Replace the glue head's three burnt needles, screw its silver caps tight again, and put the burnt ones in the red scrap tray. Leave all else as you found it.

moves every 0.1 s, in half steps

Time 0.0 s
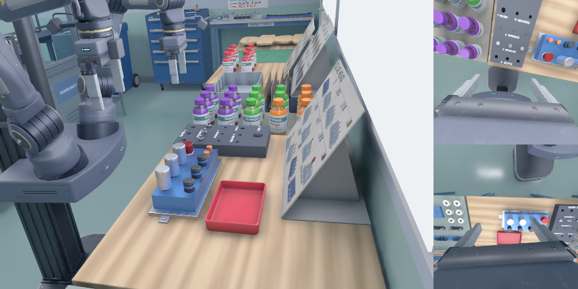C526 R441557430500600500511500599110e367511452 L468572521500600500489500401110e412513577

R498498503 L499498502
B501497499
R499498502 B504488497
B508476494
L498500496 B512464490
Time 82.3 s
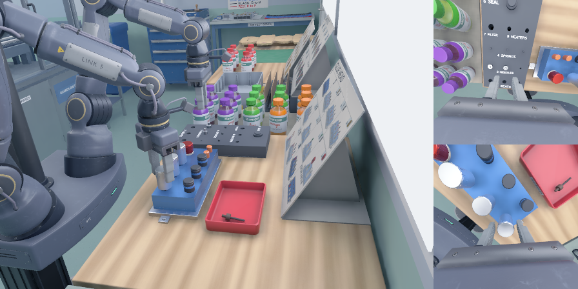C526 R462607432500600500566500425047e396509416 L484595516500600500478500403028e413511537

R499458502
R499450502
R502458514500502500503
R505476532500504500500
R510492549500504500504
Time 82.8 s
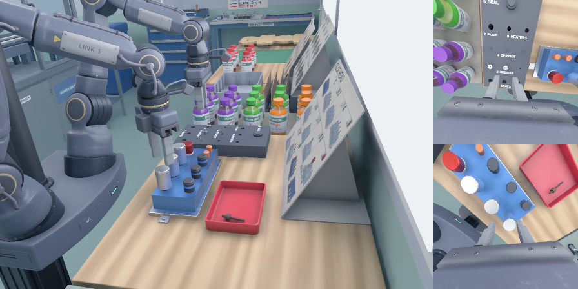C526 R463598436500600500564500423047e394508416 L484595516500600500478500403028e413511537

R512500558500506500500
R511502554500506500505
R506502538
R502502520501502498500
R499500507
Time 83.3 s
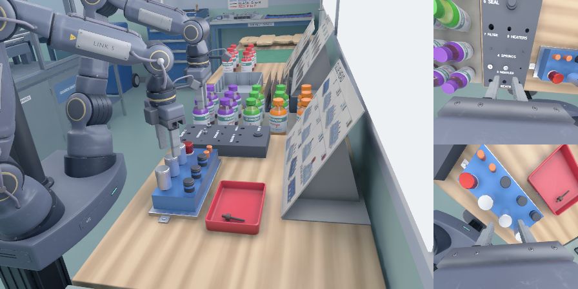C526 R466599447500600500561500421052e397510423 L484595516500600500478500403028e413511537

hold
R498498499500500500500
hold
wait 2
R498522499500506500496
R498544499500512500494
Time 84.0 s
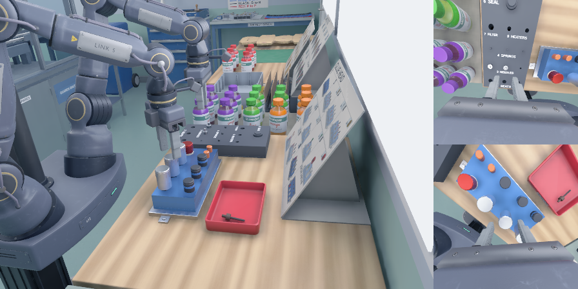C526 R466602447500600500559500419052e398510423 L484595516500600500478500403028e413511537

R497548498500512500500
R498536499500510500500
R498520499e505504517
R498506499
hold
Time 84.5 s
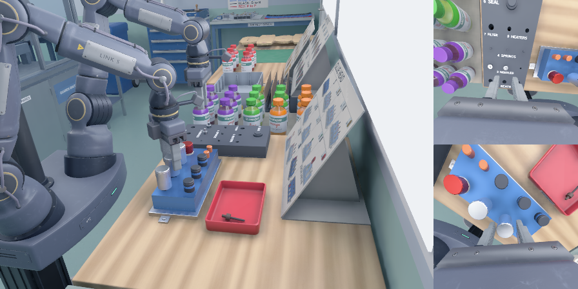C526 R466608447500600500555500416046e400512427 L484595516500600500478500403028e413511537

R496498499501500498460
R498498499501500498460
R500498497500500500467
hold
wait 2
R500498497500462500500
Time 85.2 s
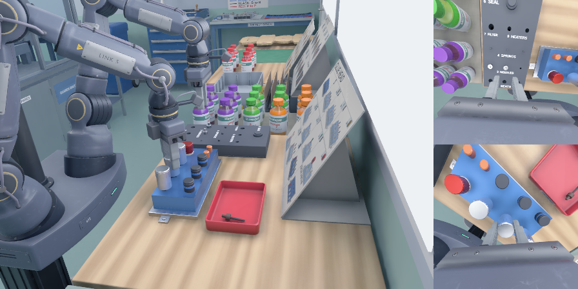C526 R466608447500600500555500416032e400511427 L484595516500600500478500403028e413511537

R498498499500422500500
R498498499500396500500
R498498499500386500500
R500498497500382500500
R500498497500386500500
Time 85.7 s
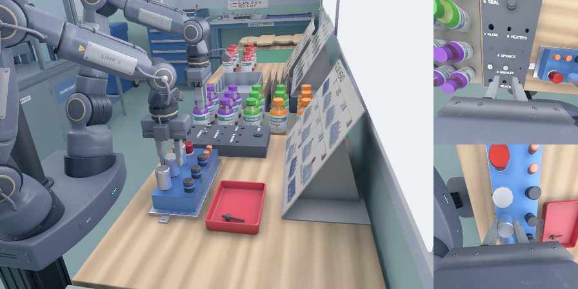C526 R466608447500600500599500489032e403512419 L484595516500600500478500403028e413511537

R498498499500386500500
R498498499500386500500
R498498499500384500500
R498498499500384500500
R498498499500386500500
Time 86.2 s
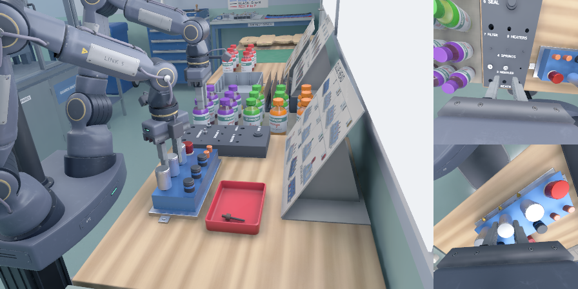C526 R466608447500600500560500580032e406513411 L484595516500600500478500403028e413511537

R498498499500386500500
R498498499500382500500
R498498499500386500500
R498498499500386500500
R498498499500382500500
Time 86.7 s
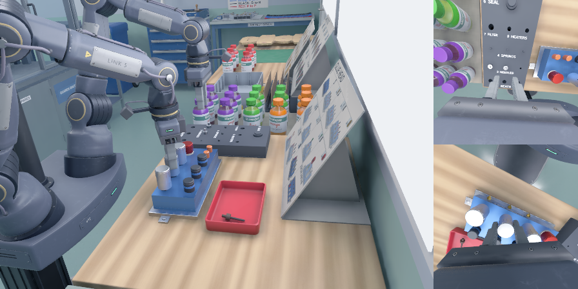C526 R466608447500600500462500592032e409515405 L484595516500600500478500403028e413511537

R498498499500384500500
R498498499500384500500
R498498499500384500500
R498498499500386500500
R498498499500384500500
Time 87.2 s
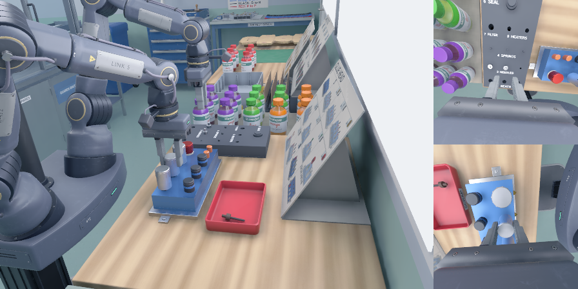C526 R466608447500600500401500513032e412518398 L484595516500600500478500403028e413511537

R498498499500386500500
R498498499500386500500
R498498499500384500500
R498498499500384500500
R498498499500386500500
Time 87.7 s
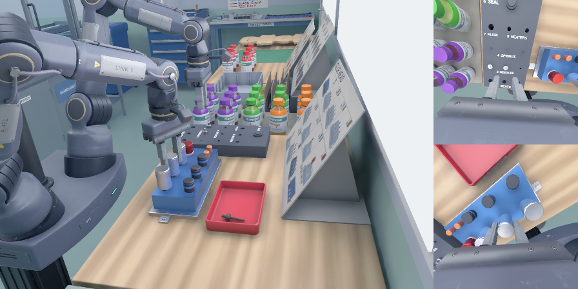C526 R466608447500600500438500422032e416522392 L484595516500600500478500403028e413511537

R498498499500382500500
R498498499500386500500
R498498499500384500500
R498498499500390500500
R498498499500406500500
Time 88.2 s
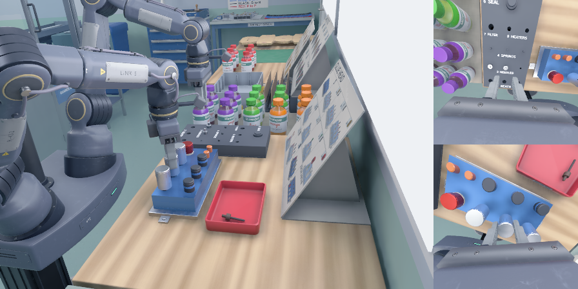C526 R466608447500600500537500407032e420528386 L484595516500600500478500403028e413511537

R498498499500432500511
R498500499500462500500
hold
hold
R497498500500508500500
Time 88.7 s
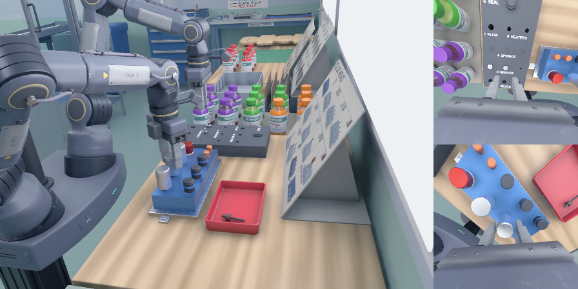C526 R466608446500600500564500423043e422530385 L484595516500600500478500403028e413511537

R497498500500540500500e498496503
R497498500500576500500
R497500498500600500500
R498498499500610500500
R497498500500614500500
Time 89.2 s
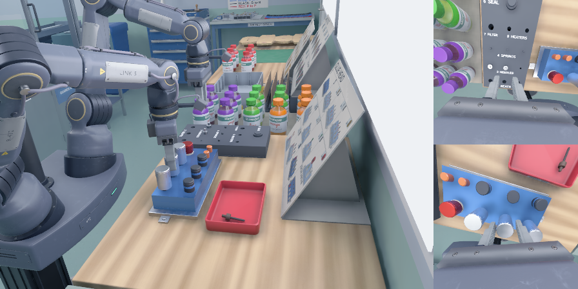C526 R466608446500600500503500400043e419526388 L484595516500600500478500403028e413511537

R497498500498616499500
R497500500498616499500
R498498499500614500500
R498498499500614500500
R498498499500616500500
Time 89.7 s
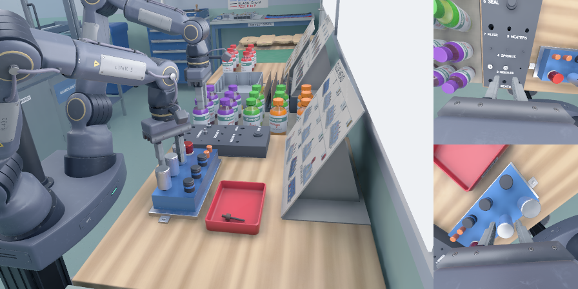C526 R466608446500600500415500447043e415521394 L484595516500600500478500403028e413511537

R497498500501616498500
R497498500501616498500
R497500500500616500500
R498500499500616500500
R498498499500616500500
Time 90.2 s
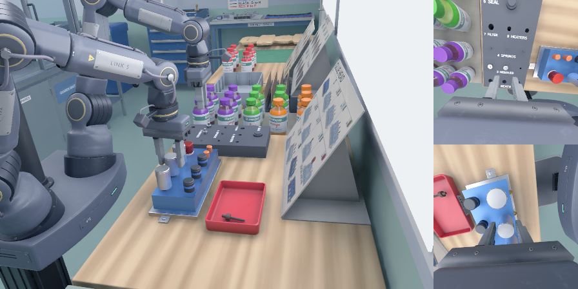C526 R466608447500600500412500547043e411517401 L484595516500600500478500403028e413511537

R498498499500616500500
R498498499500614500500
R498498499500614500500
R497498500500616500500
R497500500500616500500
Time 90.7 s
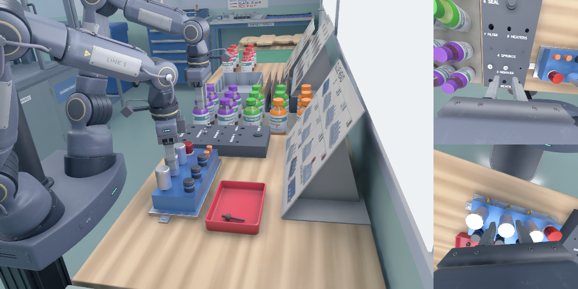C526 R466608447500600500495500600043e408514407 L484595516500600500478500403028e413511537

R497500500500618500500
R498498499500614500500
R498498499500614500500
R497498498500616500500
R498500499500614500500
